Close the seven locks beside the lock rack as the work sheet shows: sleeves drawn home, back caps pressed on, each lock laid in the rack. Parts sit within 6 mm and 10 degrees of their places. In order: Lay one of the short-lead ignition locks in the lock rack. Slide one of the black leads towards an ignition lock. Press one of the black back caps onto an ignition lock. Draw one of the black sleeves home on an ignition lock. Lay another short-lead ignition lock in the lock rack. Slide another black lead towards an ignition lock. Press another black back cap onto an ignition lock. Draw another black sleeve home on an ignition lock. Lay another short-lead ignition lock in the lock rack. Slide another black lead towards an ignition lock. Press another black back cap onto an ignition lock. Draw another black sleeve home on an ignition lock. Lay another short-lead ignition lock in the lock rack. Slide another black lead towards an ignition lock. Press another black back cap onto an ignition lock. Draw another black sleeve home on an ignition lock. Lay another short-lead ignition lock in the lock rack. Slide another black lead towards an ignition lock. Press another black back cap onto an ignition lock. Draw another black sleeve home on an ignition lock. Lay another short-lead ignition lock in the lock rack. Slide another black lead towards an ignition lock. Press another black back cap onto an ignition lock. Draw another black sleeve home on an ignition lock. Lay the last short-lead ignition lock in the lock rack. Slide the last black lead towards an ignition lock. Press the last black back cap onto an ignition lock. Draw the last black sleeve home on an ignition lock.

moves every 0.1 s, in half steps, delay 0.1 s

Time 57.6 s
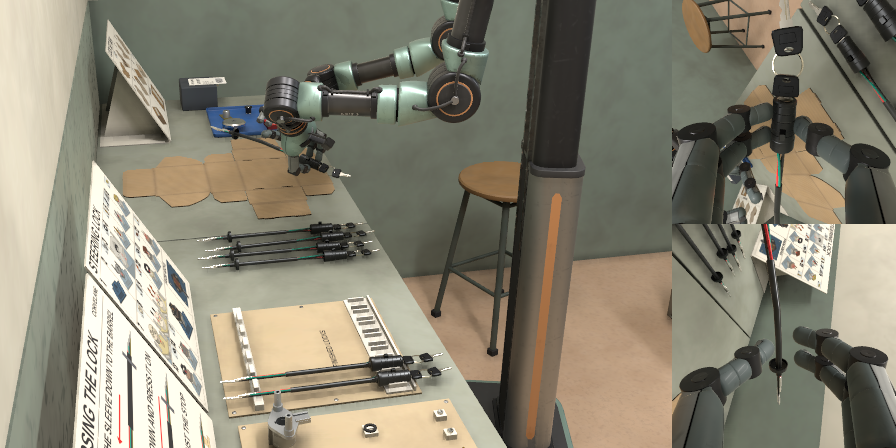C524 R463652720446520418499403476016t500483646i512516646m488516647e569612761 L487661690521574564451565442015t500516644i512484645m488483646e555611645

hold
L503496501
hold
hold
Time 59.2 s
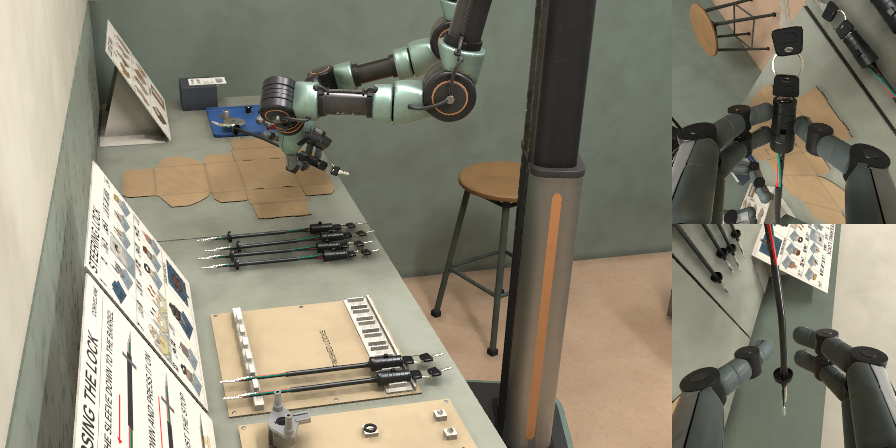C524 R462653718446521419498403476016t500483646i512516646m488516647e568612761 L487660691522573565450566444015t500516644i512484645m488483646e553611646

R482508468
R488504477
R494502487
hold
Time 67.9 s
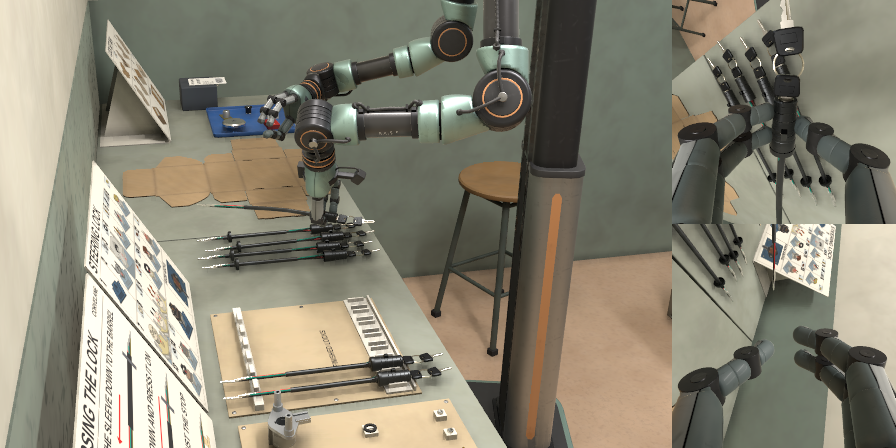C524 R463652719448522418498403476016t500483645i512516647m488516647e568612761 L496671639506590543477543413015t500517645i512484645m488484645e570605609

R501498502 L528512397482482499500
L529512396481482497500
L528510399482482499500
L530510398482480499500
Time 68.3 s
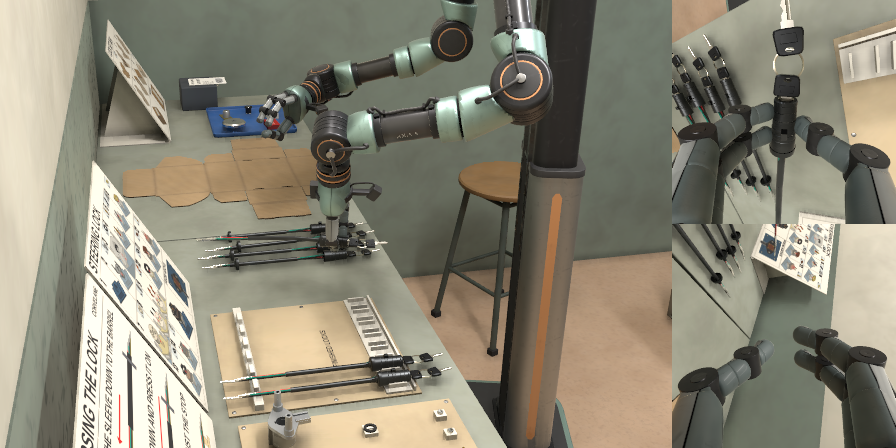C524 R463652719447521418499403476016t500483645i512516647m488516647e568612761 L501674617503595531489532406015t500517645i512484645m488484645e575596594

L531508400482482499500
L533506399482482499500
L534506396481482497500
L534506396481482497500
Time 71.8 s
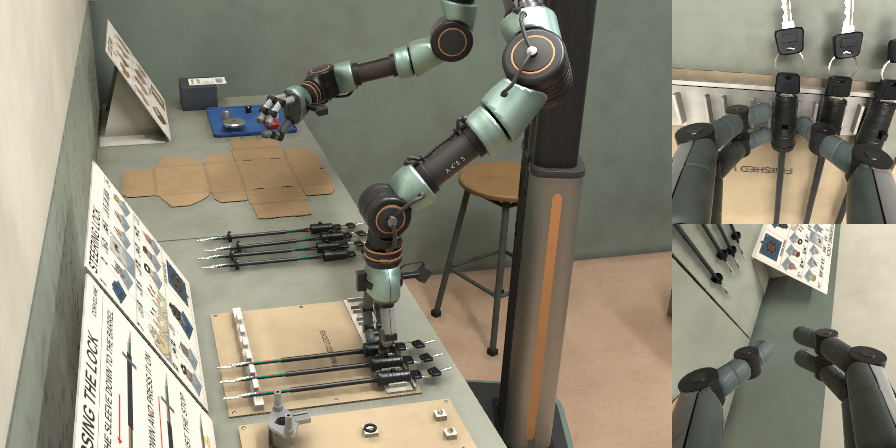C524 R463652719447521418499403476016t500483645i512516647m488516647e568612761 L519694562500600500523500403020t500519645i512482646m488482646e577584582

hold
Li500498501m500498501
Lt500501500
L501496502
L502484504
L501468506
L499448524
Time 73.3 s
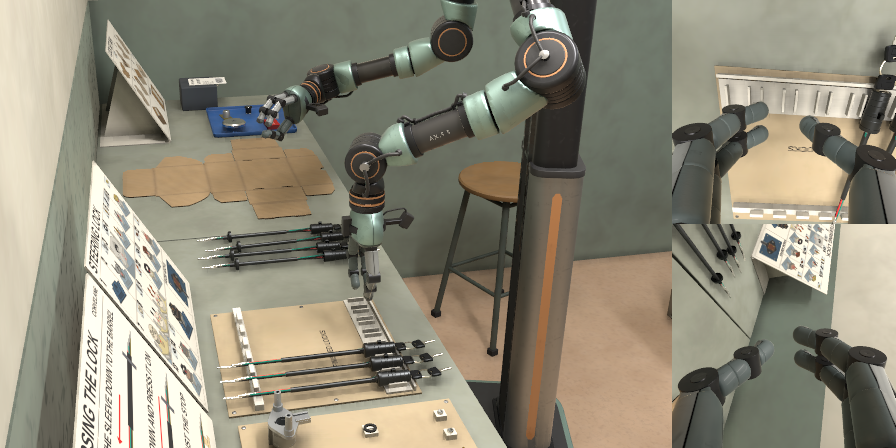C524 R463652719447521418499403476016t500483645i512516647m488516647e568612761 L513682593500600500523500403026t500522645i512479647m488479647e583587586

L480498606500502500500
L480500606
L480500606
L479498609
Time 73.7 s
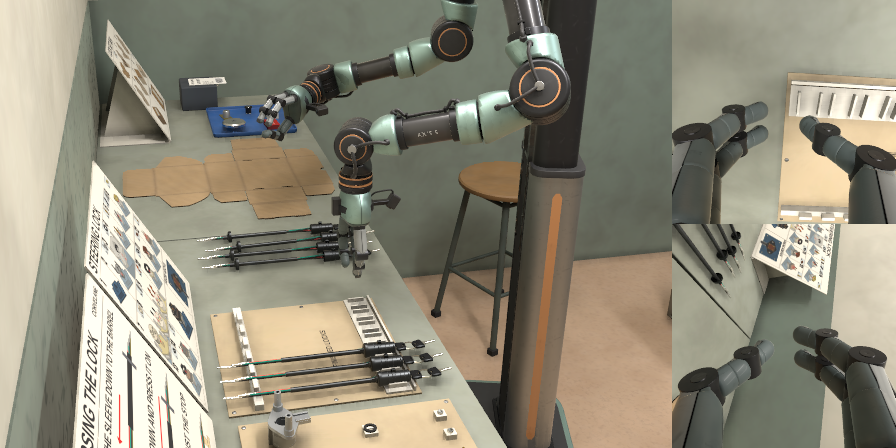C524 R463652719447521418499403476016t500483645i512516647m488516647e568612761 L509683614500600500522500402027t500522645i512479647m488479647e584601604

L481498608
L481500608
L481502604
L482506595
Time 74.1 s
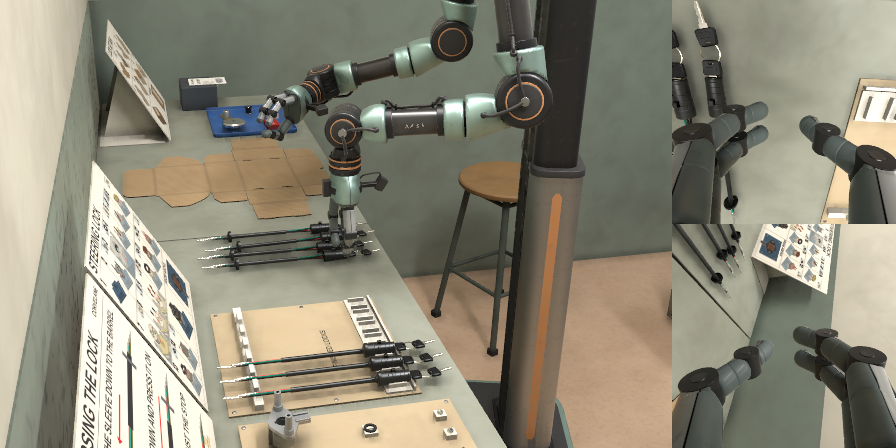C524 R463652720447521418499403476016t500483645i512516647m488516647e568612761 L504683636500600500522500402027t500522645i512478647m488479647e582609628

L485510578500502500500
L492514553
L496516526
L501512508
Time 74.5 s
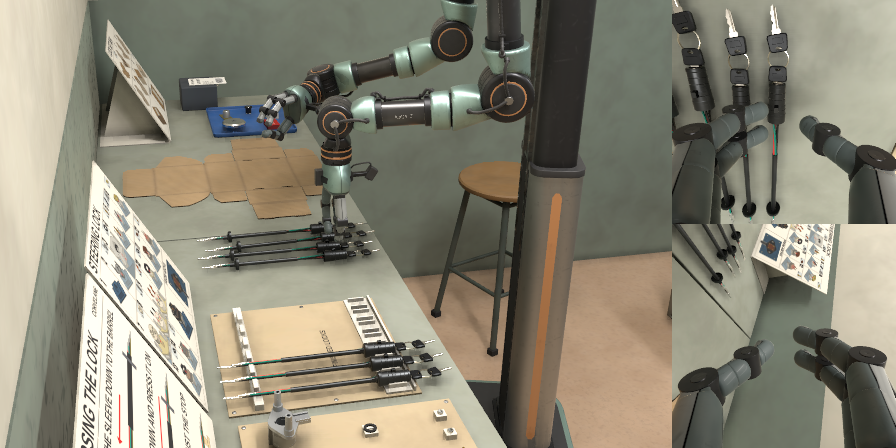C524 R463652720447521418499403476016t500483645i512516647m488516647e568612761 L501685652500600500521500402027t500522645i512478647m488479647e579611646

hold
hold
hold
hold
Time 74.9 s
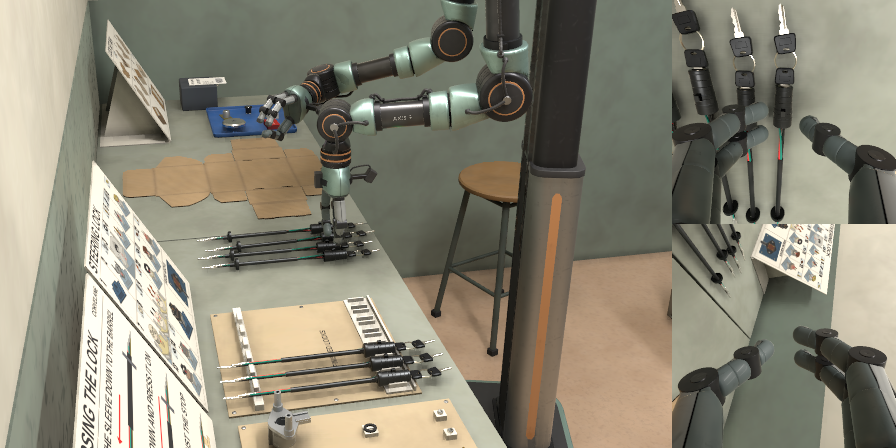C524 R463652720447521418499403476016t500483645i512516647m488516647e568612761 L501686653500600500521500402027t500522645i512478647m488479647e578611647

hold
L501500497
hold
L501500497
hold
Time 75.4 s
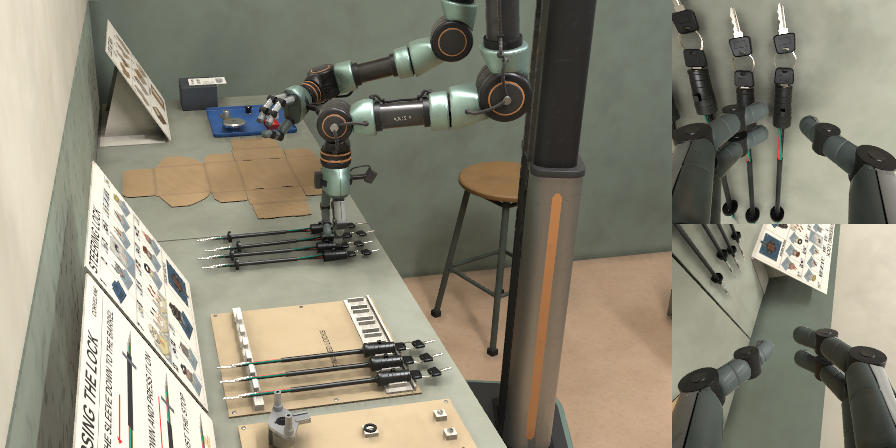C524 R463652720447521418499403476016t500483645i512516647m488516647e568612761 L501687653500600500521500402027t500522645i512478647m488479647e578611647

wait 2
L502506499
L502516499
L503528501
L502534499
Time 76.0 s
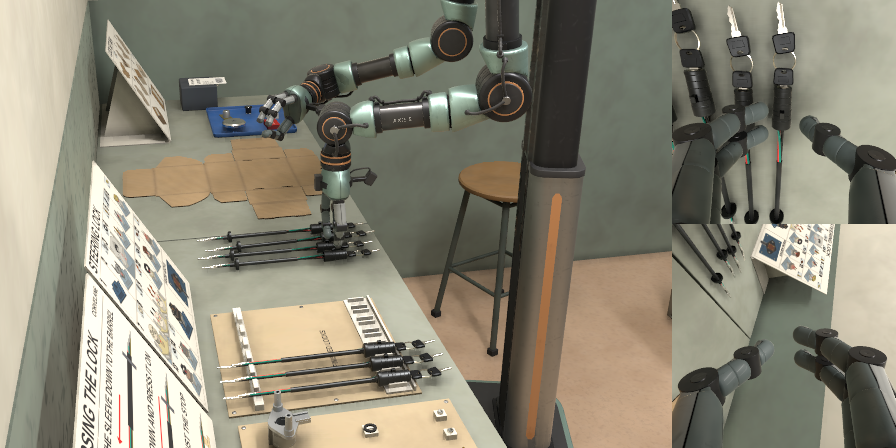C524 R463652720447521418499403476016t500483645i512516647m488516647e568612761 L501688653500600500521500402027t500522645i512478647m488479647e578611647

L501534497
L502530495
L504520494
L504512494
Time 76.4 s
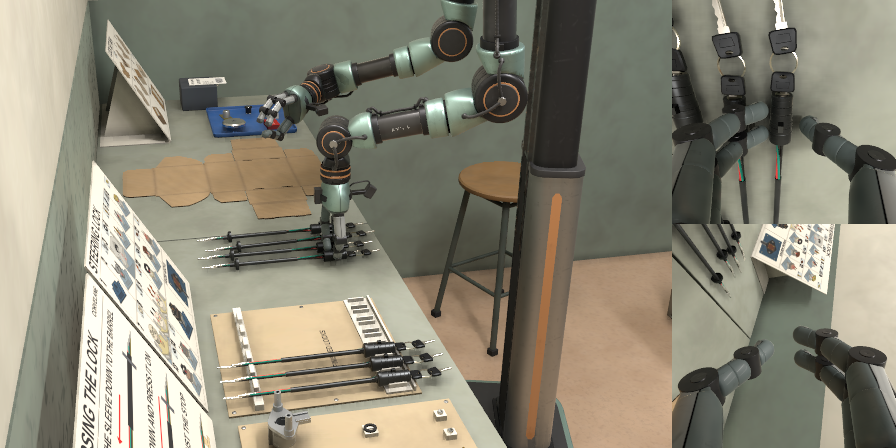C524 R463652720447521418499403476016t500483645i512516647m488516647e568612761 L501695653500600500521500402027t500522645i512478647m488479647e576611646

hold
hold
hold
Lt500492500i500508500m500508500
Lt500498500i500502500m500502500
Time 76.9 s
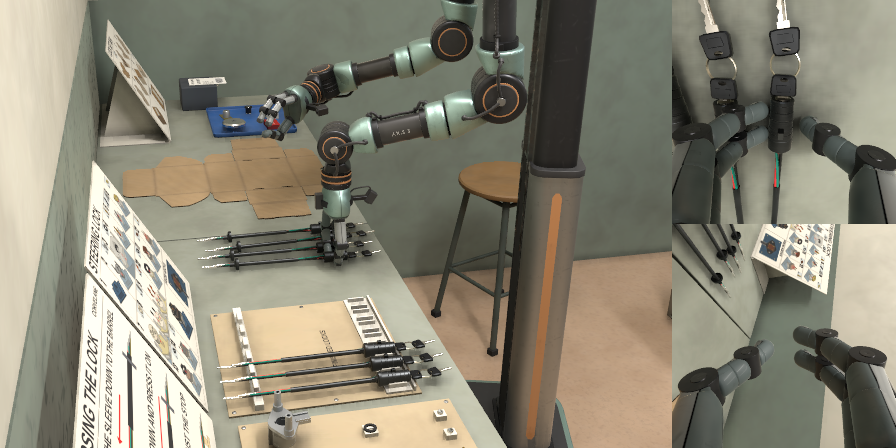C524 R463652720447521418499403476016t500483645i512516647m488516647e568612761 L501697652500600500521500402027t500522645i512478647m488479647e576611645

Lt500491497i500508498m500508498
Lt500483493i500513495m500514495
Lt500477489i500518492m500519492
Li500517493
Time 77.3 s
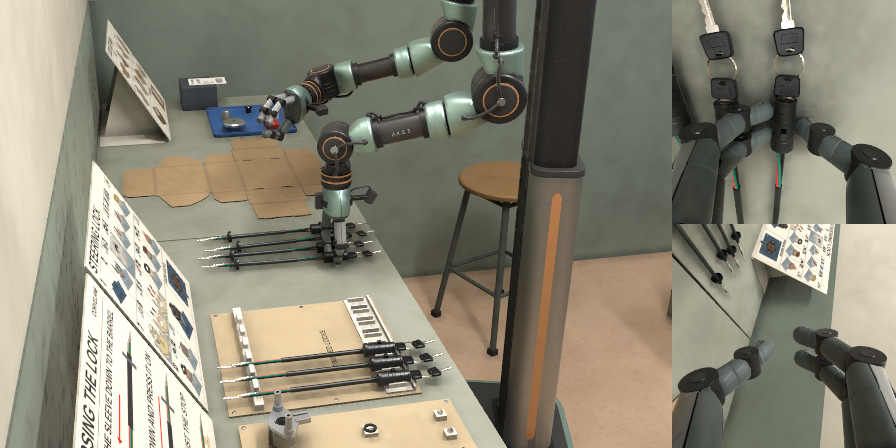C524 R463652720447521418499403476016t500483645i512516647m488516647e568612761 L501697652500600500521500402017t500517644i512483646m488483646e576611645

Li500518493m500519493
hold
hold
L502492499504500505500
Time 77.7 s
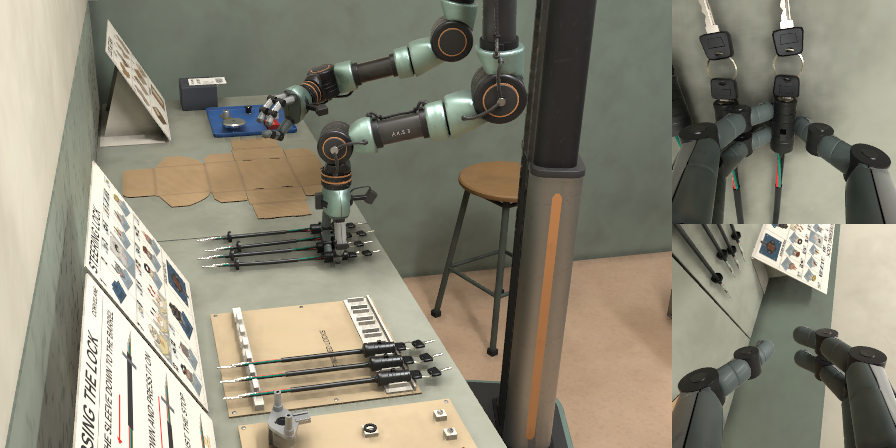C524 R463652720447521418499403476016t500483645i512516647m488516647e568612761 L501697652500600500521500402015t500516644i512484646m488484646e576611645

L502482499508500509500
L503464497514502518500
L504448498520504526500
L501440508523508527500
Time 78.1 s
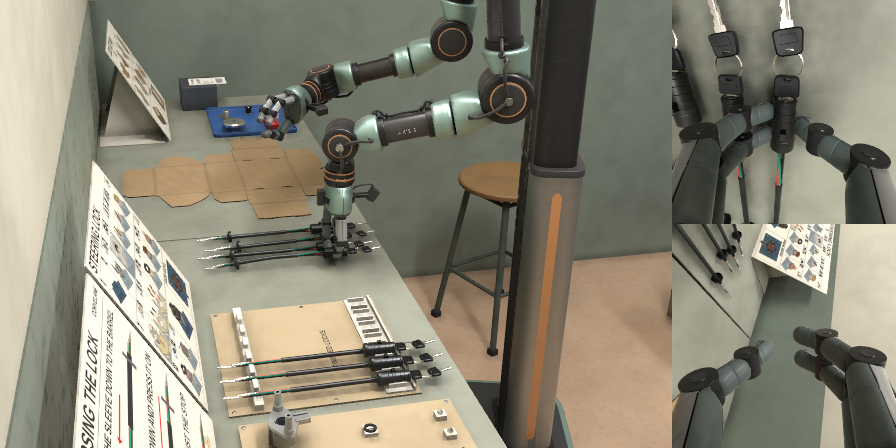C524 R463652720447521418499403476016t500483645i512516647m488516647e568612761 L501694652494600505521506402015t500516644i512484646m488484647e580611643

L493440520525514524500
L482448538526522515500
L474462552524528505500
L471468560522532501500
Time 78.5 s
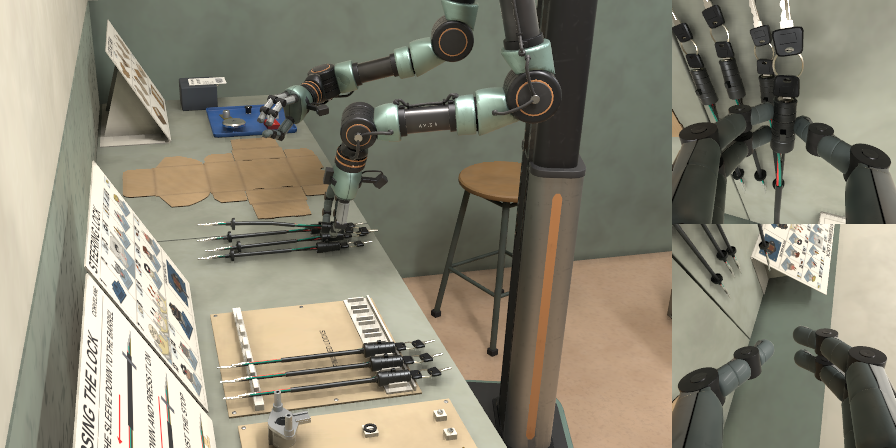C524 R463652719447521418499403476016t500483645i512516647m488516647e568612761 L499682656480595523509525404015t500516644i512484646m488484647e588609636

L474470561521532498500
L477470562521534498500
L479470559520534496500
L482470555520534496500
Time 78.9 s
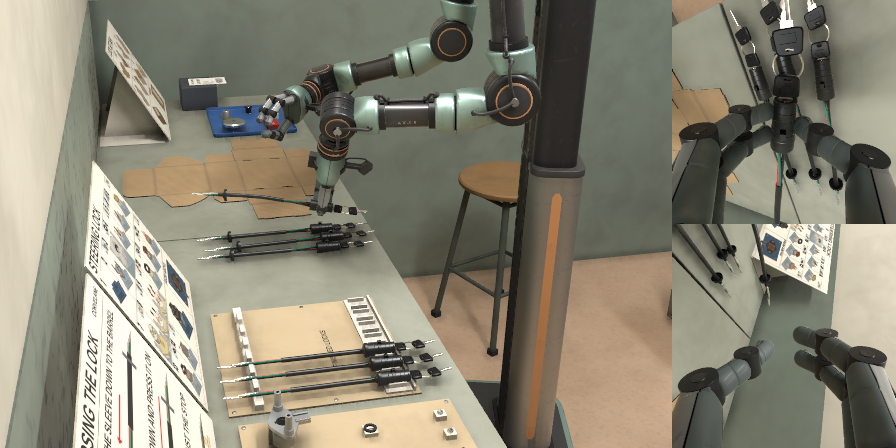C524 R463652720447521418499403476016t500483645i512516647m488516647e568612761 L493676669488590541488539409015t500516644i512484646m488484647e579611639

L482468554520534496500
L484468548521532498500
L483464546521534498500
L488464542521534498500
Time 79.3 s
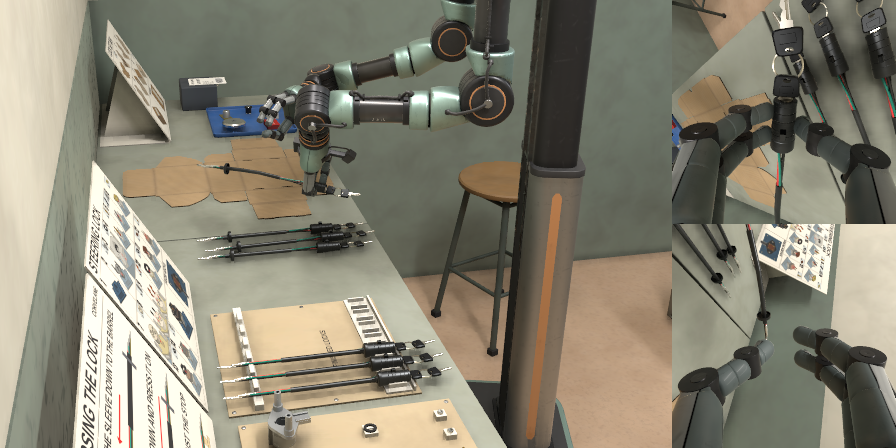C524 R463652720447521418499403476016t500483645i512516647m488516647e568612761 L490670681502584554469552421015t500516644i512484646m488484647e568612642

L489464540518532497500
L493468534516528497500
L494472527514522498500
L497480514510516498500
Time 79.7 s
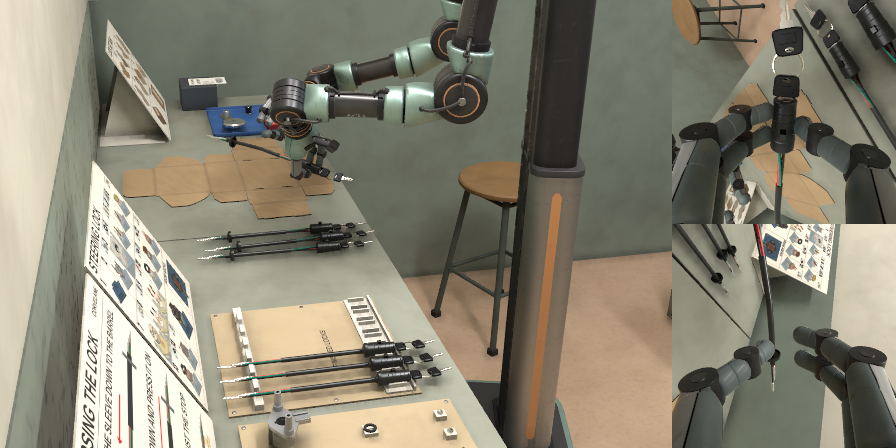C524 R463652720447521418499403476016t500483645i512516647m488516647e568612761 L487663689516576563454562437015t500516644i512484646m488484647e557611645

L499486507506510499500
hold
hold
Lt500479491m500519492
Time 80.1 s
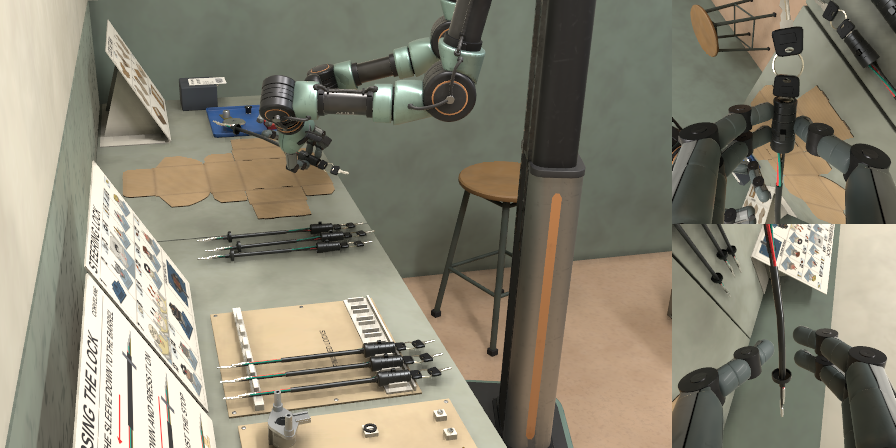C524 R463652720447521418499403476016t500483645i512516647m488516647e569612761 L487660691522573565449566444015t500516644i512484646m488484647e553611646

hold
R502498499500502500500
R497500493
R494504485500504500500
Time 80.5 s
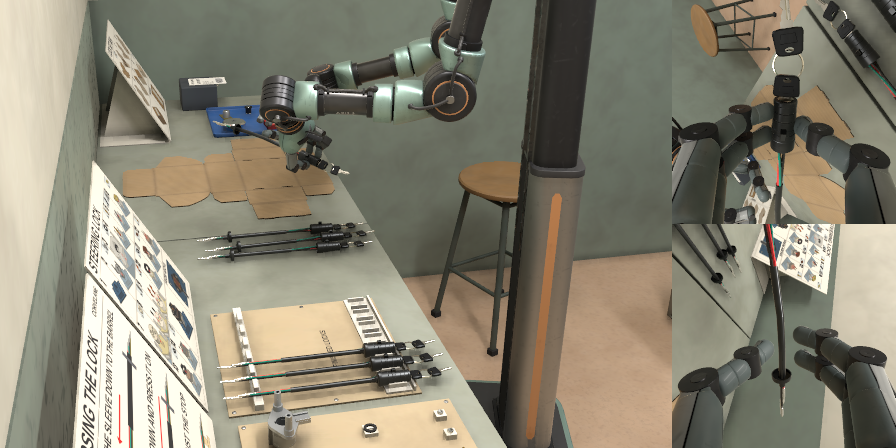C524 R463652720446521418499403476016t500483645i512516647m488516647e569612761 L487660691522573565449566444015t500516645i512484646m488484647e553611646

R485506476500504500500
R483508470499504498500
R485506474
R490502482
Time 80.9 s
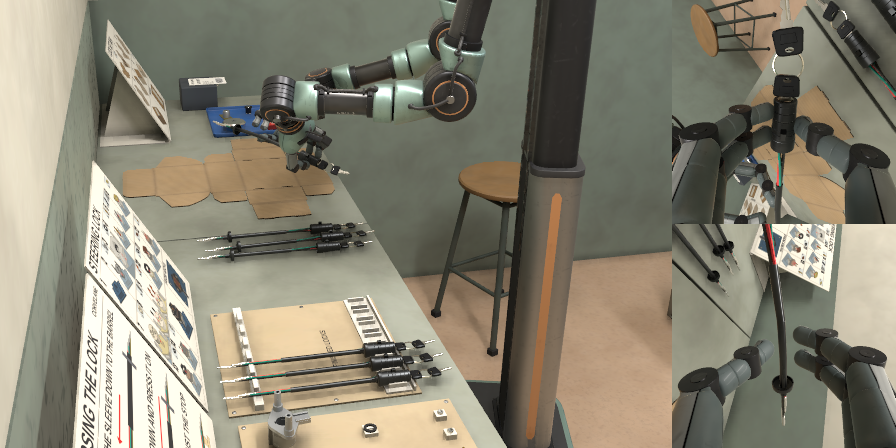C524 R460654715444521419498403477016t500483645i512516647m488516647e566611758 L487660691522573565449566444015t500516645i512484646m488484647e553611646

L503498501
hold
hold
Rt500505500i500494500m500495500
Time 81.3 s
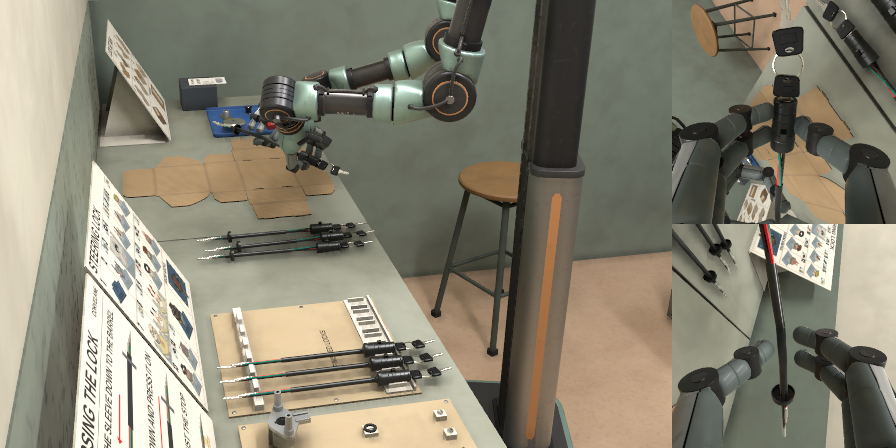C524 R459654713444521420497403477016t500483645i512516647m488516647e565611756 L487660691522573565449566444015t500516645i512484646m488484647e553611646

R502500499
Ri500494500m500495500
Rt500505500i500494500m500495500
Ri500494499m500495500
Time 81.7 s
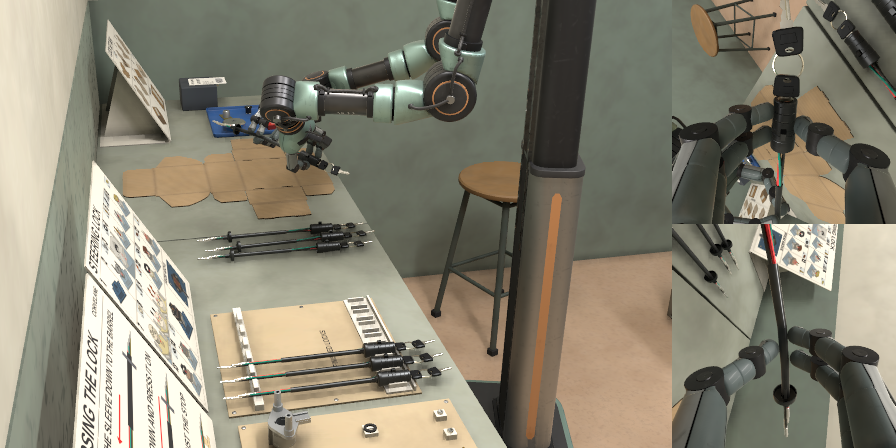C524 R459654713444521420497403477007t500487645i512511647m488512647e565611756 L487660691522573565449566444015t500516645i512484646m488484647e553611646

Rt500499500i500499499m500498500
Rt500504498i500496498m500497498
Rt500508496i500494497m500495497
Rt500511495i500492497m500494497
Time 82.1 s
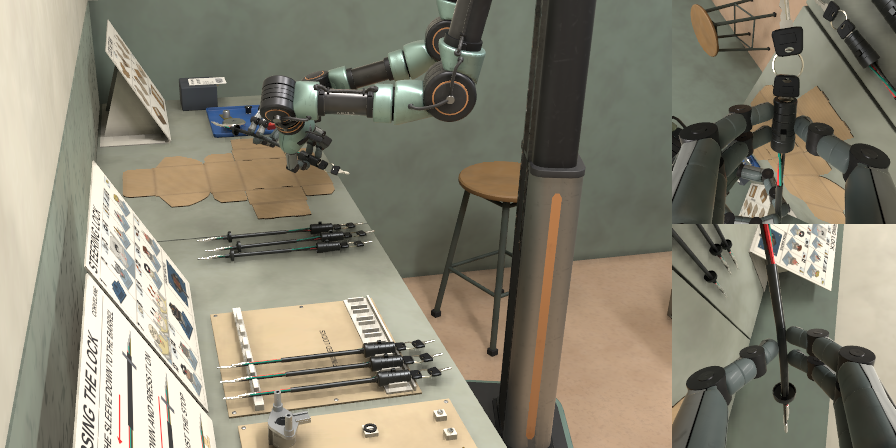C524 R459654713444521420497403477005t500487646i512509647m488510647e565611756 L487660691522573565449566444015t500516645i512484646m488484647e553611646

hold
R506498498i500492497
R512500493
R524502485
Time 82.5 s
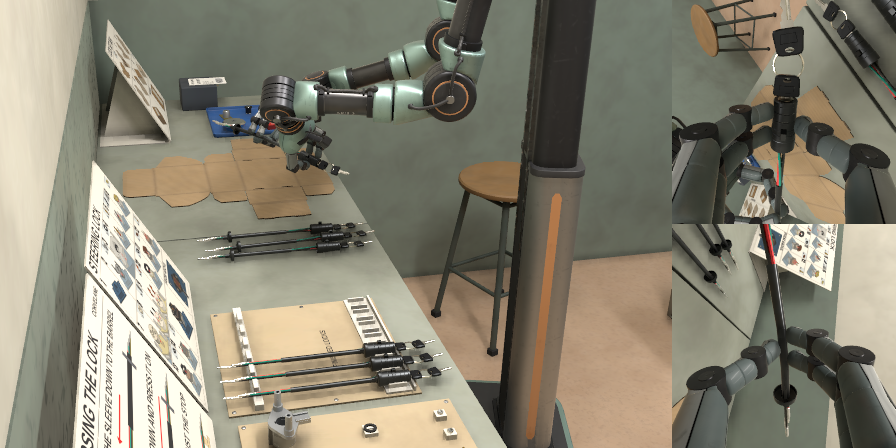C524 R459654713444521420497403477003t500489645i512509647m488510646e565611756 L487660691522573565449566444015t500516645i512484646m488484647e553611646

R533506480
R538506477
R540508476
R534506479
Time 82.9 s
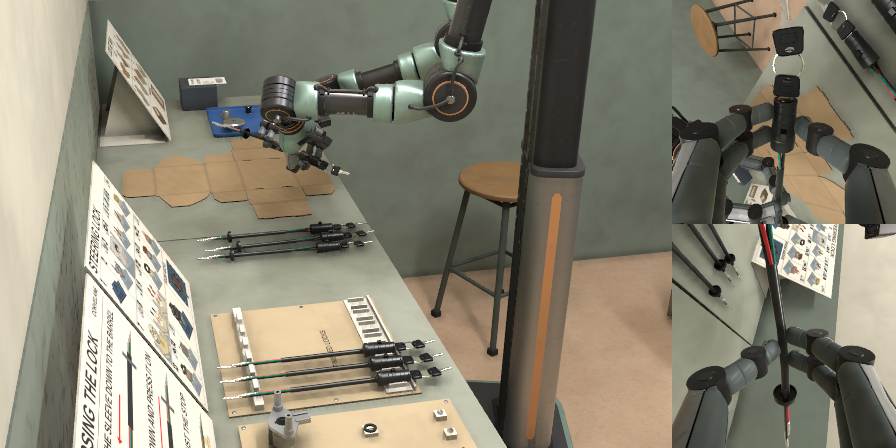C524 R465656709444521420497403477003t500489645i512509647m488510646e570611753 L487660691522573565449566444015t500516645i512484646m488484647e553611646

R524504485
R514502492t500505499i500496499m500497499
Rt500499500i500499500m500499500
Rt500499500i500501500m500502500
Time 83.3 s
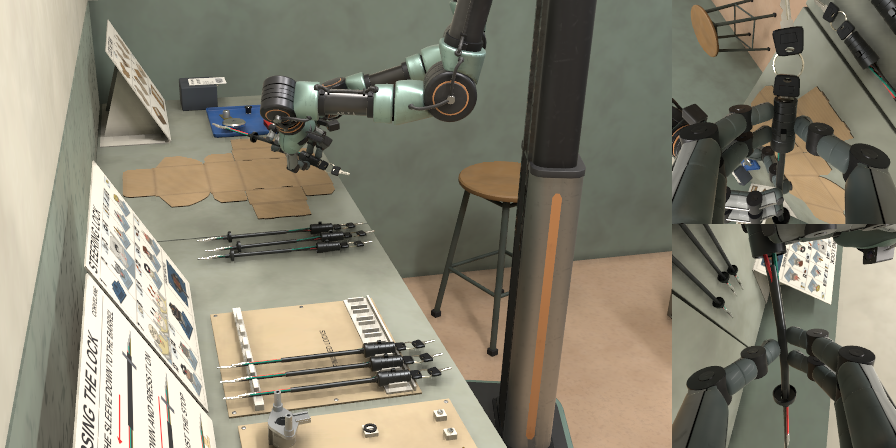C524 R469657706444521420498403477004t500488645i512509647m488510646e574611751 L487660691522573565449566444015t500516645i512484646m488484647e553611646

R504498500t500497500i500503500m500503500
Rm500503500
hold
Ri500503500m500502500
